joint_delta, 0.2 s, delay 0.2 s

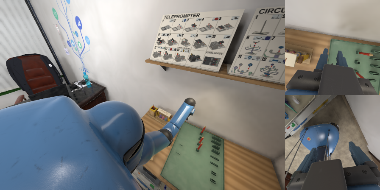R joints 0 -33 141 0 -109 0, 227 -215 848, 0 0 -100, 0 -100 0, 94. L joints 15 42 70 -4 -85 8, 729 406 968, 41 18 -89, 40 -92 0, 28. Torso joints 667. Base. Head 60 35. Camera 74 76 1610, 41 71 -57, 87 -50 0

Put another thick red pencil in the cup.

L417533426495562502500 B500500500
